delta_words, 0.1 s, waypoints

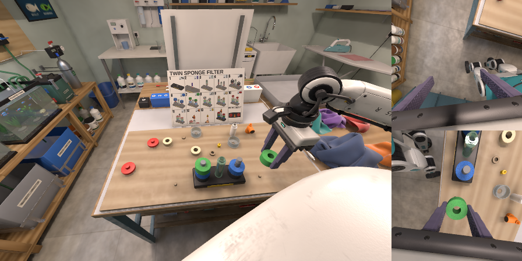R 254 383 264, 1 100 1, -10 0 100, 53. L -371 245 -102, 0 100 0, 88 0 48, 128. Base. Head -29 44. Camera 1375, 0 70 72, 100 0 0

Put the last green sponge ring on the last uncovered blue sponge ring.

R left 86 up 31 tipleft 1 close 10 L near 1 B500500500 E501500
